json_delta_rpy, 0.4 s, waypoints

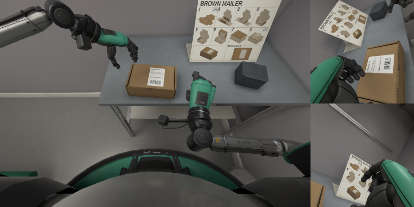R 378 -138 164, 79 -8 -61, 58 -21 79, 33, tips 15 14 125, 15 80 125, 7 43 74, -10 40 66, -21 40 59. L 464 116 193, 5 -8 -100, -49 87 -9, 55, tips 15 -12 124, 21 -82 125, 4 -82 125, -13 -82 121, -28 -84 109. Base. Head 0 57. Camera 91 0 513, 50 0 -87, 0 -100 0

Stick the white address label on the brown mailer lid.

{"right": {"position": {"x": -3.0, "y": 1.7, "z": 1.4}, "rotation": {"roll": -0.1, "pitch": 0.1, "yaw": 0.3}, "thumb": {"thumb_x": 0.1, "thumb_y": -0.2, "thumb_z": 0.0}, "index": {"index_x": 0.0, "index_y": 0.2, "index_z": 0.0}, "middle": {"middle_x": 0.0, "middle_y": -0.5, "middle_z": -0.4}, "ring": {"ring_x": 0.0, "ring_y": -0.3, "ring_z": -0.6}, "little": {"little_x": 0.2, "little_y": 0.0, "little_z": 0.1}}, "left": {"position": {"x": -0.2, "y": 0.0, "z": -0.1}, "thumb": {"thumb_x": 0.1, "thumb_y": -0.1, "thumb_z": 0.0}, "index": {"index_x": -0.1, "index_y": 0.0, "index_z": 0.5}, "middle": {"middle_x": 0.0, "middle_y": -0.2, "middle_z": -0.1}, "ring": {"ring_x": 0.0, "ring_y": -0.1, "ring_z": 0.0}, "little": {"little_x": 0.0, "little_y": 0.2, "little_z": 0.1}}, "base": {"forward": -0.4, "left": 0.3, "turn_left": 0.0}}
